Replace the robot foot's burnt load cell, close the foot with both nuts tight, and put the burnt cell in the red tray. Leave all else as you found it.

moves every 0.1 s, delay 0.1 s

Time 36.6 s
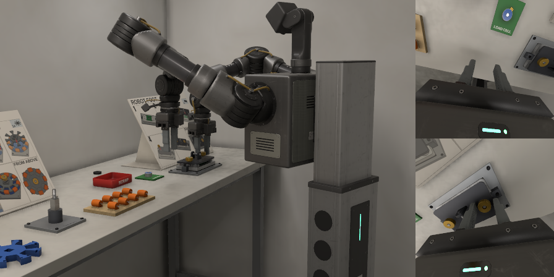C509 R495598761500600500577500564037e550509783 L469581694500600500541500591041e445486642

R500500500500553500500e500499499
R500500500500553500500e500500500
R500500500500553500500e499499499
R501500500500553500500e500500500
R500500500499553500500e500499500
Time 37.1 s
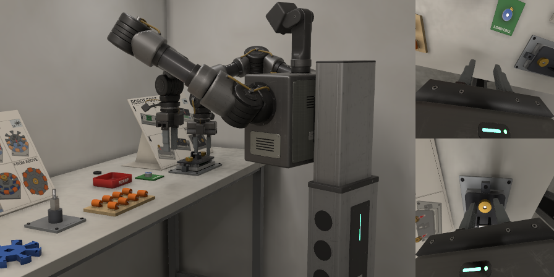C509 R495598761500600500596500471037e550508783 L469581694500600500541500591041e445486642

R500500500499552500500
R500499500500552500500e500500500
R501500500500549499500
R500499500500531500500e500500500
hold
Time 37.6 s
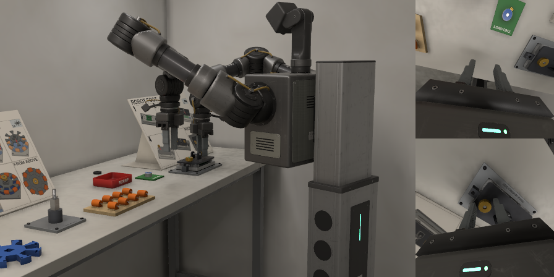C509 R495598761500600500535500406037e549509783 L469581694500600500541500591041e445487642

R500500500500501500500
R501500500500500500463
hold
hold
hold
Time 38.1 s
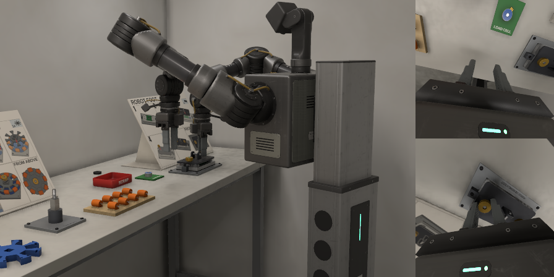C509 R495598761500600500531500405026e550509783 L469581694500600500541500591041e445486642

R500500500500496500500
R500500500500477500500
R500499500500456500500
R500499500500447500500e500487493
R500499500500446500500
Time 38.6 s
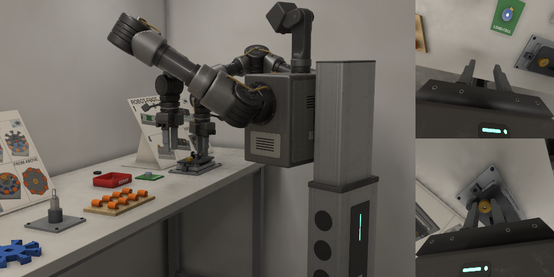C509 R495598761500600500568500427026e550507782 L469581694500600500541500591041e445486642

R500499500500444500500
R500499500500444500500
R500499500500445500500e499485489
R500499500500444500500
R500499500501444500500
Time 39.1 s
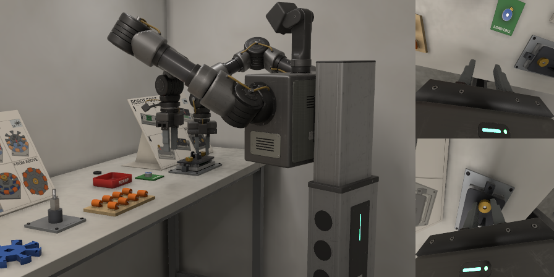C509 R495598761500600499598500521026e550500778 L469581694500600500541500591041e445486642

R500498500501444500500
R500498500500445500500
R500498500500445500500e501493495
R501498500500445501500e501497499
R501498500500445501500e501497499
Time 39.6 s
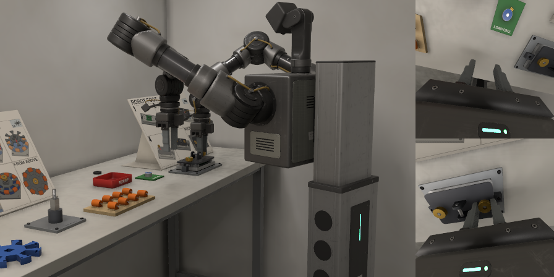C509 R495597761500600500532500595026e549495773 L469581694500600500541500591041e445487642

R501498500500445500500e501499500
R501498500500444500500e501499500
R501497500500445500500e501499500
R500497500500445500500e501499500
R500498500500446500500e500498499
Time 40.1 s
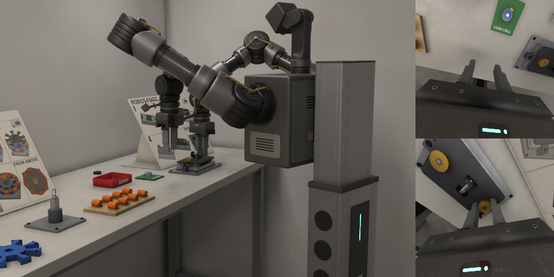C509 R495597761500600500435500576026e549495773 L469581694500600500541500591041e445487642

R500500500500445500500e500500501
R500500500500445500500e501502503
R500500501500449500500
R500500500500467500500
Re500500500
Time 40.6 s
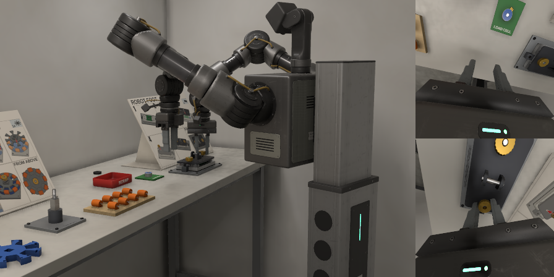C509 R495597761500600500401500490026e549494773 L469581694500600500541500591041e445487642

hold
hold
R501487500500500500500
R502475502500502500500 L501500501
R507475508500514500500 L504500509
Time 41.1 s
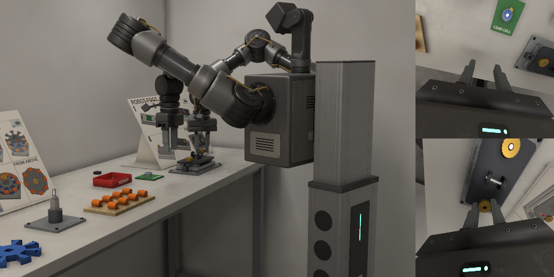C509 R495593761500600500401500486026e550493773 L469581694500600500541500591041e445487642

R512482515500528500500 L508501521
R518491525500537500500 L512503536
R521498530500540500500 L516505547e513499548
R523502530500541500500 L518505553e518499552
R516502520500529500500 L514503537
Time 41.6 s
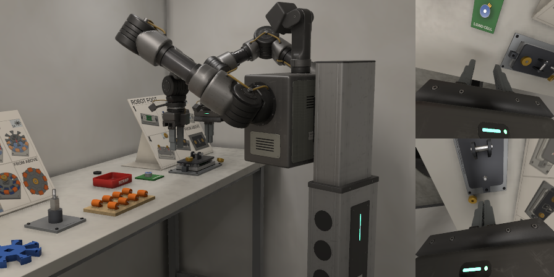C509 R503587772500600500410500543000e559490781 L475582711500600500541500591041e448486658

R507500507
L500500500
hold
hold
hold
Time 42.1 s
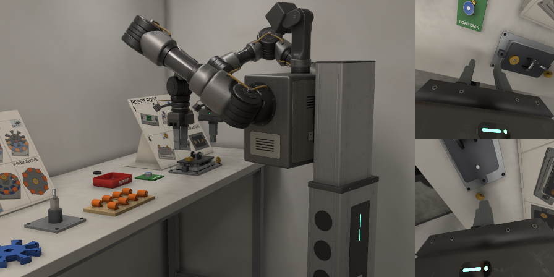C509 R506587775500600500419500558000e563491786 L477583717500600500541500591041e452486667

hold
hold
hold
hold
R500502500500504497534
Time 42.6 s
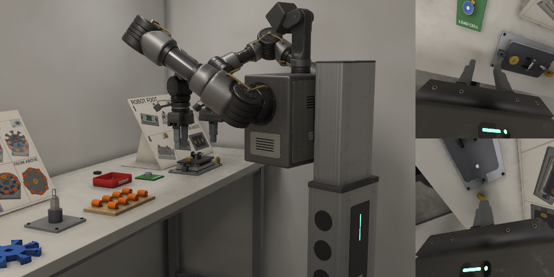C509 R506587775500600500419500558000e563491786 L477583717500600500541500591041e452486667

R500504500501509495500
R500506498502512493500
R500507498503514492500
R500508499504515491500
R500508499504515491500
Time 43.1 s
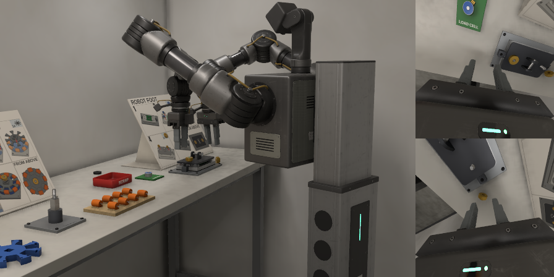C509 R506590775511599502432506573034e557494782 L477583717500600500541500591041e452486667

R500507499504514492500
R500507499505514492500
R500507499506515492500
R500507499507515492500
R500507500507514491500
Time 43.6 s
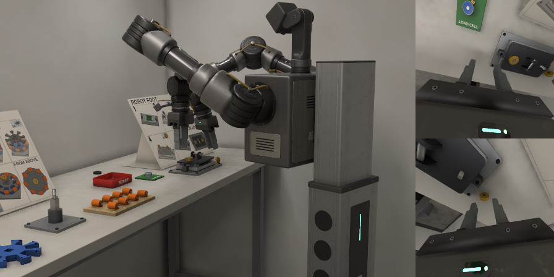C509 R506594775528596506456507590034e546500773 L477583717500600500541500591041e452486667

R500506499507513492500
R499506499506512493500
R500505499506509495500
R500502499504505497500e493504487
hold
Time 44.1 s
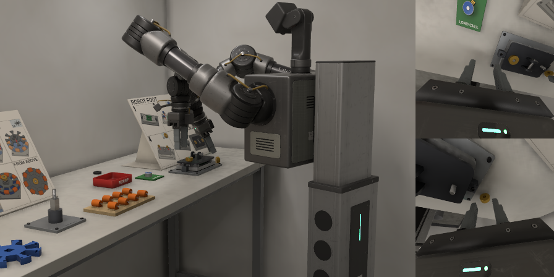C509 R506597774541591509476501597034e536508761 L477583717500600500541500591041e452486667

hold
hold
R503506501
R506513502
R508515502
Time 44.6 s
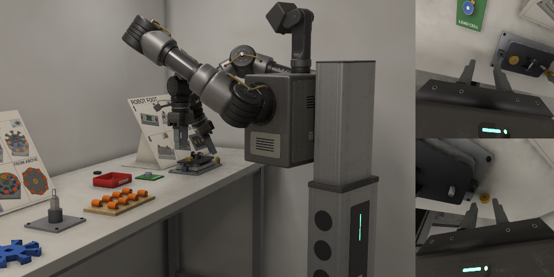C509 R507599774541591510477500597034e536508760 L477583717500600500541500591041e452486667

R507514502
R506513501
R505512500
R504508500
R502504501500501500500
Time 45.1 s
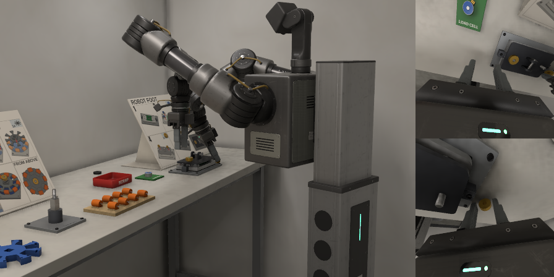C509 R510606775541591510477500597034e537512765 L477583717500600500541500591041e452486667

R501502501
hold
hold
R500499500500500500466
hold
hold
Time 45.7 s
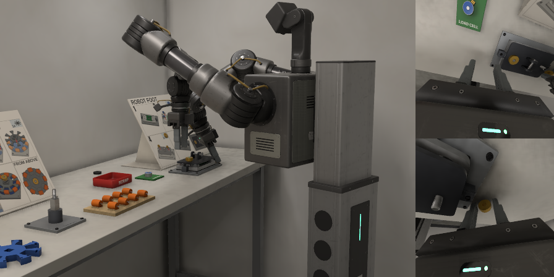C509 R510606775541591509478500597034e537512766 L477583717500600500541500591041e452486667

hold
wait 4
R498496499
R497492499500500501500
R495488499499503505500
R494485499498506509500
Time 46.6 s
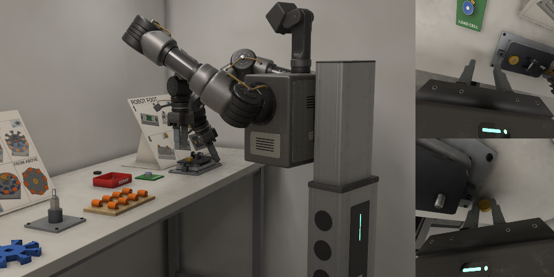C509 R510605775541591509478500597026e537511766 L477583717500600500541500591041e452486667

R494486501498508512500
R495489503498510515500
R496490504498511516500
R496491505498511516500
R497493507499510516500
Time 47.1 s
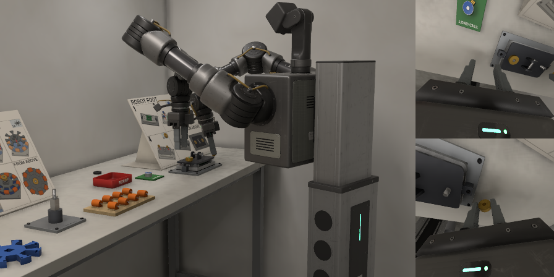C509 R507598776520598502493500600026e550504781 L477583717500600500541500591041e452486667

R498494509500510516500
R499496510501510516500
R500497511502510515500
R500498511502511515500
R500499511502511516500
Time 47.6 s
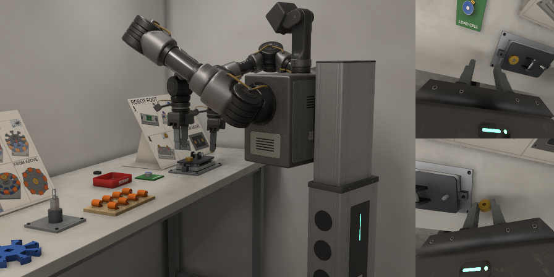C509 R506596781491600501512500599026e567504797 L477583717500600500541500591041e452486667

R500500510503510515500
R500500510504510515500
R500502510505510515500
R500505510505510515500e514507509
R500507508506510515500e507510506
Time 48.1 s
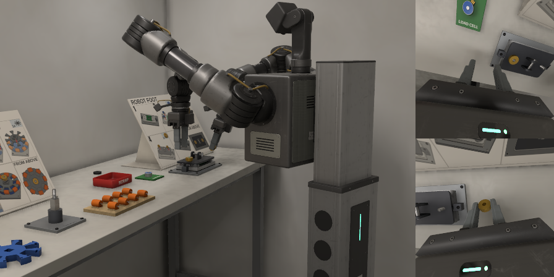C509 R505596786464593512531500595026e580508806 L477583717500600500541500591041e452486667

R500507507507511514500e502512505
R501509505507511514500e497513503
R500510503508510514500
R500510502508510513500
R500511502509510513500
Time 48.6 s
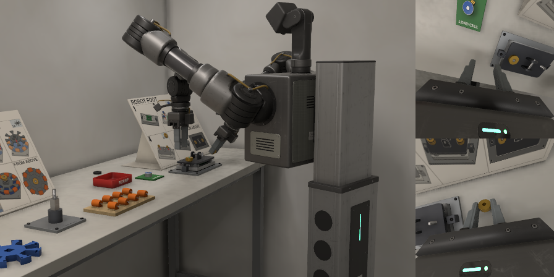C509 R505600790445578531549500587026e580514808 L477583717500600500541500591041e452486667

R500510501508510511500
R500509500507508509500
R500507500505504505500
R500505500
R500503500
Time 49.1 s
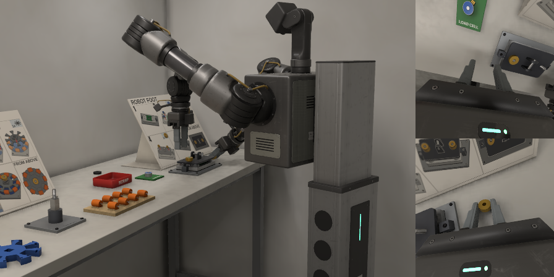C509 R505605790438562548561500579026e566520801 L477583717500600500541500591041e452486667

R500502500
R500501500
hold
hold
hold
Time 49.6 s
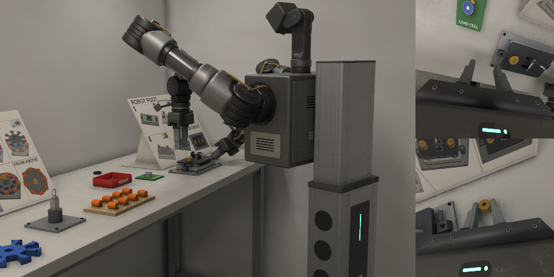C509 R505606790438562548561500579026e565521801 L477583717500600500541500591041e452486667

R500500500500500500514
R501499500
R502495499
R503490498499501500500
R503488496496502499500
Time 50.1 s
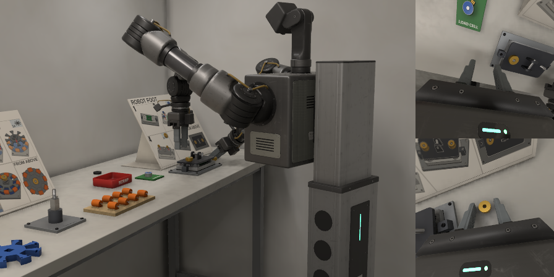C509 R506605790438562548561500579040e565521801 L477583717500600500541500591041e452486667

R504488496492503497500
R505490497489506495500
R504490498486508495500
R503491498485508495500
R502491499486509495500e514485503
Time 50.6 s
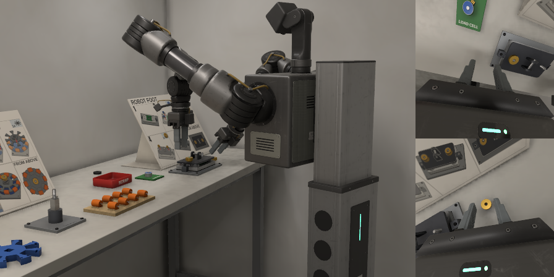C509 R508599788447574541569510571040e570513802 L477583717500600500541500591041e452486667

R502492499486510495500
R500491499486511494500
R500492500486511494500
R500493501487511494500
R499494502487512494500
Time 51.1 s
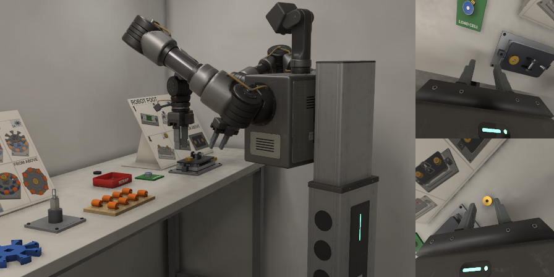C509 R508595788462588529583518553040e575507803 L477583717500600500541500591041e452486667

R498494503487513493500
R498494503488513493500
R498494502489513493500 L501500502
R498495502489514493500 L503501509
R498495503490514492500 L507502520
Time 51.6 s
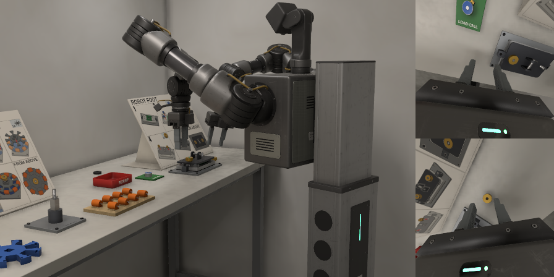C509 R507592789480597515595515527040e575506802 L477583718500600500541500591041e452487667

R499496503490515491500e487494490 L511503533
R499495503490515491500e486490487 L514504541
R499495503492513492500e486493488 L513503536
R498495501494510494500 L510502526
R499497500497506496500 L505501514
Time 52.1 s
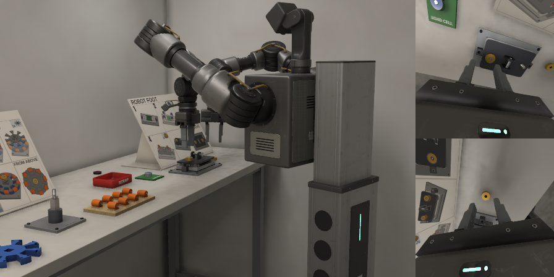C509 R507589791498600501600502500040e568503797 L483585735500600499541501591041e459489682

hold
hold
hold
L500505500
L499512500
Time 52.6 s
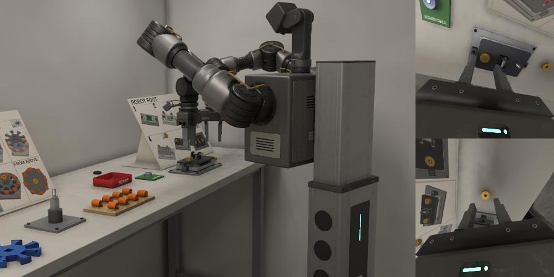C509 R506589791500600500600500497040e566503796 L484585737500600500541500591041e461489685

L499519499
L499523499500499499500
L500523500
L500520500
L500513500
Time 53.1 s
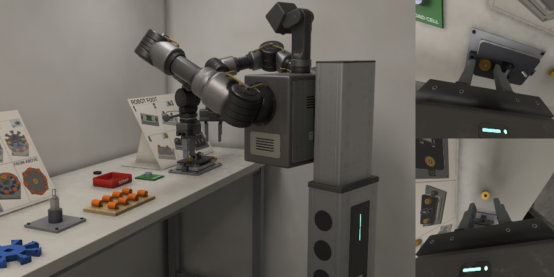C509 R506589791500600500600500497040e566503796 L483596737501600500541500591041e458496688

L500506500
hold
hold
L500499500500500500460
L500499500500500500460
L500500500500500500460
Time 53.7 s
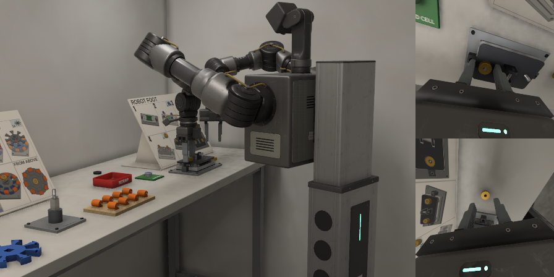C509 R506589791500600500600500497040e566503796 L483598737501600500541500591041e458499689

L500500499500500500460
hold
L500500499
L500500499500497500500
L500500499500478500500
L500500499500457500500
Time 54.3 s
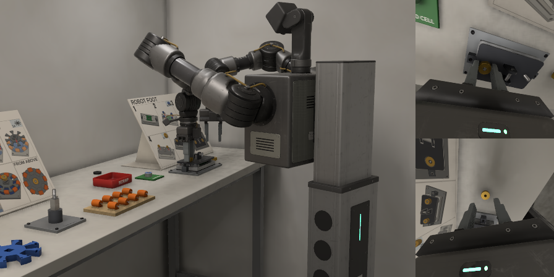C509 R506589791500600500600500497040e566503796 L483598738501600500539500592026e458499689

L500500499500446500500e497506500
L500500499499445500500
L500500499499446500500
L500500499499445500500
L500500499499445500500
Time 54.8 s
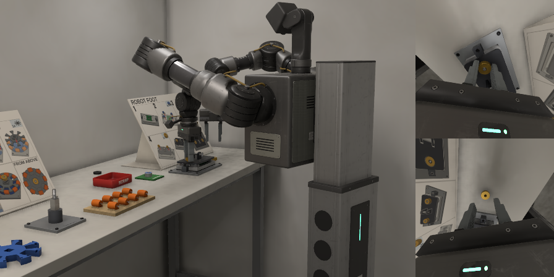C509 R507589791500600500600500497040e566503796 L483598737500600500451500587026e455502688

L500500499499445500500
L500500500500446500500e497506500
L500500500500445500500
L500500500500445500500
L499500500500445500500e501498500
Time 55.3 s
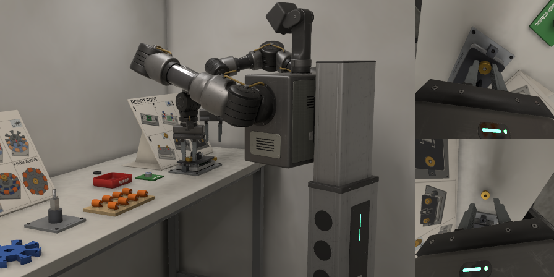C509 R507589791500600500600500497040e566503796 L483598737500600500400500504026e453507689

L499500500500445500500e501495499
L499500500500445500500
L499500500500445500500e500498499
L499500500500445500500e501495499
L499500499500445500500
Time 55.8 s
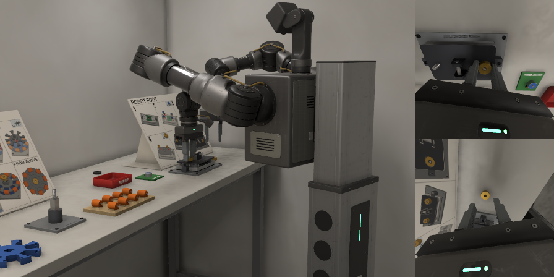C509 R507589791500600500600500497040e566503796 L484598737500600500445500417026e453507689

L499500499500445500500e497505499
L499500499500446500500e501496499
L499500499500446500500e502496500
L499500499500446500500
L499500499500445500500e500499499
